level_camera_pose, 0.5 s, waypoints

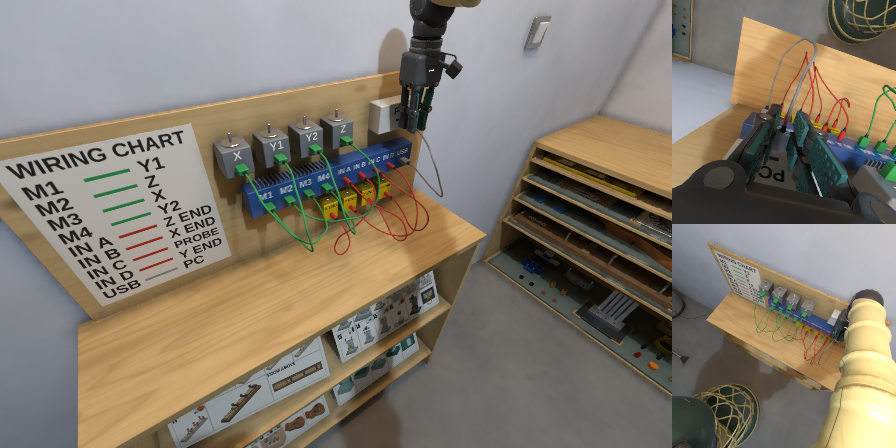R 185 274 713, 0 100 0, -84 0 -55, 19. Camera 1387, 0 64 77, 100 -1 0
R546568428500600500416500445019

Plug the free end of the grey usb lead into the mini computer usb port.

R545569430500600500416500445000
